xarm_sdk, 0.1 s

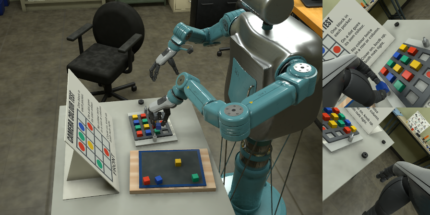R 353 -323 78, -11 0 -99, 99 0 -11, 96, tips 15 -12 123, 21 106 124, 4 106 125. L 492 20 87, -1 0 -100, -97 26 1, 7, tips 15 -31 124, 16 -62 125, 7 -45 63. Base. Camera 837 1112 1024, -25 -76 -60, -95 30 2
right.set_servo_cartesian([352.9, -322.6, 77.7, -173.7, 0.0, 90.0])
right.set_gripper_position(850)
right.move_thumb(15.0, -12.0, 123.1)
right.move_index(21.2, 105.7, 124.2)
right.move_middle(4.0, 106.3, 125.3)
left.set_servo_cartesian([492.1, 19.8, 86.6, 179.6, 0.0, -105.1])
left.set_gripper_position(62)
left.move_thumb(15.0, -31.3, 123.6)
left.move_index(15.8, -62.0, 125.0)
left.move_middle(6.7, -44.6, 62.8)
base.move(0.0, 0.0, 0.0)

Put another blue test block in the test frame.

right.set_servo_cartesian([352.7, -322.5, 77.4, -173.8, -0.1, 90.1])
right.move_index(21.2, 105.6, 124.3)
left.set_servo_cartesian([487.3, -36.0, 86.5, 179.8, -0.1, -99.9])
left.set_gripper_position(0)
left.move_thumb(16.1, -43.2, 120.0)
left.move_index(17.5, -50.0, 121.3)
base.move(0.0, 0.2, 0.0)
